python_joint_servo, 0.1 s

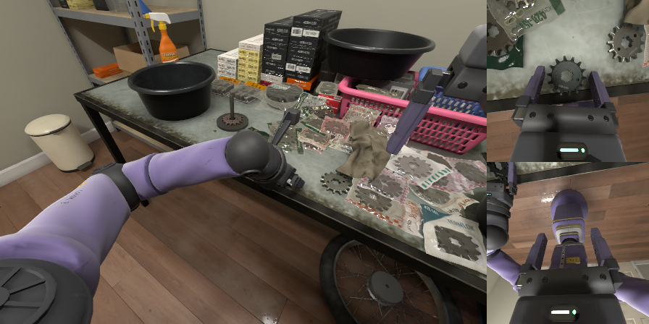R joints 134 19 -82 81 -63 111 -111, 376 -33 213, 0 0 -100, 0 -100 0, 68. L joints 61 49 -48 123 40 -81 -134, 463 137 15, 66 -13 -74, -19 -98 0, 68. Torso joints 155. Camera 162 47 329, 61 41 -68, 55 -83 0
right.servo_j([2.331, 0.328, -1.432, 1.416, -1.099, 1.929, -1.930])
right.gripper.move(0.068)
left.servo_j([1.071, 0.857, -0.837, 2.144, 0.700, -1.410, -2.336])
left.gripper.move(0.068)
torso.move(0.155)

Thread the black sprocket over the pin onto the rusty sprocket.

left.servo_j([1.072, 0.857, -0.837, 2.141, 0.703, -1.409, -2.338])
left.gripper.move(0.028)
